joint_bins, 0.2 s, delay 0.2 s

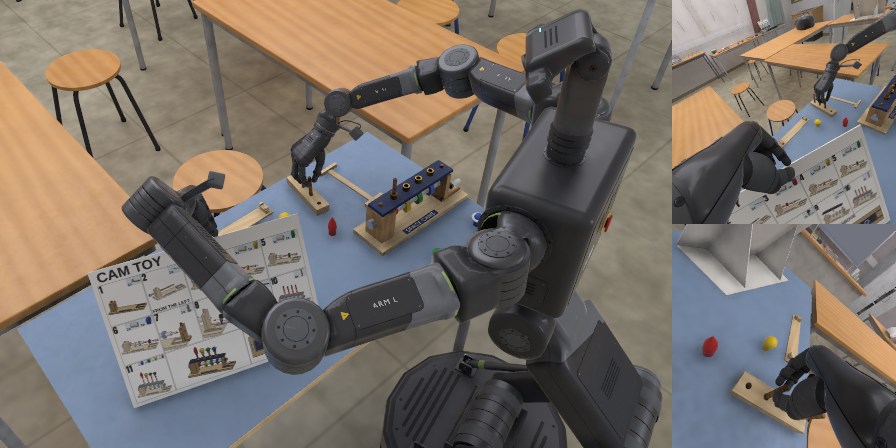R joints 87 23 -108 54 -51 43 127, 615 -102 819, 0 0 -100, 40 92 0, 8, tips 16 37 124, 21 60 125, 4 60 126, -10 40 66, -22 40 60. L joints 86 57 -64 69 112 -82 -21, 538 328 1053, -22 -26 -94, -76 65 0, 0, tips 15 -38 125, 16 -55 126, 6 -43 74, -10 -40 66, -21 -39 59. Torso joints 280. Base. Camera -96 866 1878, 38 -58 -72, -84 -54 0

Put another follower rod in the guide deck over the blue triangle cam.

128 128 128 128 128 128 128 7 128 128 128 128 128 128 128 128 128 128 128 128 128 128 128 128 128 128 128 128 128 128 0 128 128 128 128 128 128 128 128 128 128 128 128 128 128 128 128 128 128 128
